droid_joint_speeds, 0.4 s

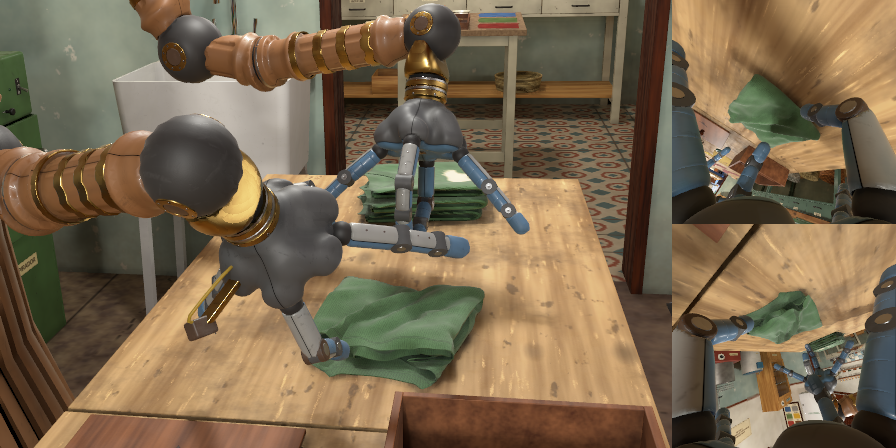R joints 25 6 16 100 49 -110 -112, 562 -372 130, 35 66 -67, -9 73 67, 119, tips 0 -69 179, 145 0 159, 0 69 179, -146 0 157. L joints -12 27 -12 75 33 -95 -77, 660 -111 97, -12 -45 -88, 23 85 -47, 71, tips 0 45 179, 146 0 157, 0 -45 179, -146 0 157. Torso joints 514. Camera 611 -1205 500, -5 94 -34, 100 4 -3

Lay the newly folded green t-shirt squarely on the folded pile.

[0.00, 0.00, 0.00, 0.00, 0.00, 0.00, 0.00, 0.39, 0.000, 0.000, 0.000, 0.000, 0.000, 0.000, 0.000, 0.000, 0.000, 0.000, 0.000, 0.000, -0.03, 0.01, 0.03, -0.20, 0.09, 0.17, -0.10, 0.67, 0.000, -0.006, -0.001, -0.005, 0.000, 0.003, 0.000, 0.007, -0.003, 0.003, 0.000, 0.001, 0.000]
